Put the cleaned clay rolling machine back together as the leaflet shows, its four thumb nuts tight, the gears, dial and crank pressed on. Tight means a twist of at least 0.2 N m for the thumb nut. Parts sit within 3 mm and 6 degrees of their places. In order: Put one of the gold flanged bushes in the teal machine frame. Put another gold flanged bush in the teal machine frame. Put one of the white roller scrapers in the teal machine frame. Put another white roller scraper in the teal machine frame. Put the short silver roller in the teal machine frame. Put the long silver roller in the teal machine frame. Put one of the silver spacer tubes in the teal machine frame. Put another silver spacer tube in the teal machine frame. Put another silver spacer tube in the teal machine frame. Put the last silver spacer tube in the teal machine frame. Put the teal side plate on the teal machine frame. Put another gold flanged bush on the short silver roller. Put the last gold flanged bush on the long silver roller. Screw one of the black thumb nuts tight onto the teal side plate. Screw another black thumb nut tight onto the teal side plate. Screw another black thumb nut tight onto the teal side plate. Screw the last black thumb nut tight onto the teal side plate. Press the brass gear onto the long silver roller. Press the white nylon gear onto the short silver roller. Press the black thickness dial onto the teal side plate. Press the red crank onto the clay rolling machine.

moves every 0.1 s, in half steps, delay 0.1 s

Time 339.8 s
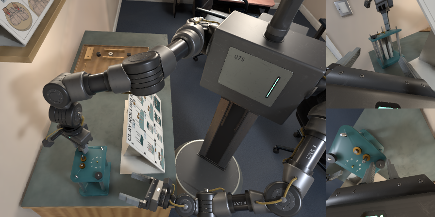C550 R435689353500600500410500543032e493601363 L479699324405500530526550583110e603670305

R500500500500390500500e500496500
R500498500500390500500e499494502
R502502501500388500500e499500502
R501500498500390500500e500500500
R500500500500390500500e499498502
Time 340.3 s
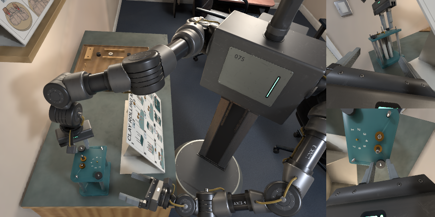C550 R435689353499600500414499449032e493600363 L479699324405500531526550583110e603670305

R500498500500388500500e500500500
R501500503500390500500e499500502
R500498500500390500500
R500500500500390500500e500504500
R501500498502388501500e500496500
